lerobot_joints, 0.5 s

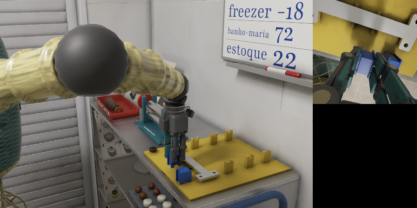R joints 134 67 35 120 97 71 49, 604 -405 81, 0 0 -100, -9 -100 0, 28. Torso joints 696. Base. Camera 88 -1170 546, 48 82 -30, 86 -51 -2
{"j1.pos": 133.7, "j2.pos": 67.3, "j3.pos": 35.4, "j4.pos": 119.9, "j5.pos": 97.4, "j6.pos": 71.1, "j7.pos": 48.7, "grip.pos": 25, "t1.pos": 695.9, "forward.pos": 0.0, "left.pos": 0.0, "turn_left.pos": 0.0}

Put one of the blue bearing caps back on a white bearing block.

{"j1.pos": 133.2, "j2.pos": 62.7, "j3.pos": 37.5, "j4.pos": 119.6, "j5.pos": 100.4, "j6.pos": 70.5, "j7.pos": 51.4, "grip.pos": 16, "t1.pos": 696.0, "forward.pos": 0.2, "left.pos": 0.1, "turn_left.pos": 0.0}
